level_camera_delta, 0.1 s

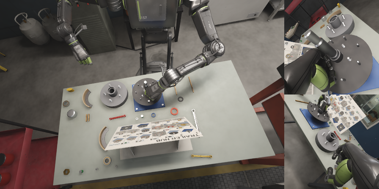R -430 747 576, -1 100 -1, 57 0 -82, 15, tips 17 26 106, 17 68 108, 6 44 74, -10 40 66, -21 39 60. L -27 839 361, 0 100 2, 96 -1 28, 2, tips 19 -34 106, 19 -58 106, 6 -44 67, -10 -41 59, -22 -40 54. Base. Camera 1761, -10 91 40, 99 11 0

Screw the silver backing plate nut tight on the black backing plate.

R500500500500500500499t500500500i500500500m500500500r500500500l499500499 L498500499500473501503t499502500i499497500m500500502r500500501l500500501 B500500500
